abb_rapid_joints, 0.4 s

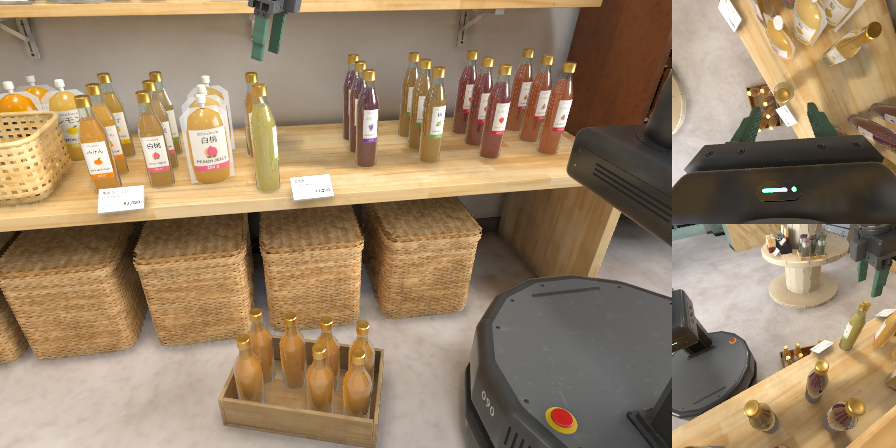R joints -66 55 53 0 57 0, 413 620 745, 11 24 -97, 91 -42 0, 66. Torso joints 255. Camera -460 628 891, 84 -13 -52, -16 -99 0
MoveAbsJ [-65.6,55.1,53.1,0.1,56.7,0.1], vmax, fine, tool0;
g_MoveTo 66.0;
Set_torso [255.0];

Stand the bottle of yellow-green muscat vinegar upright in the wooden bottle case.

MoveAbsJ [-65.7,56.8,52.6,0.0,55.5,0.3], vmax, fine, tool0;
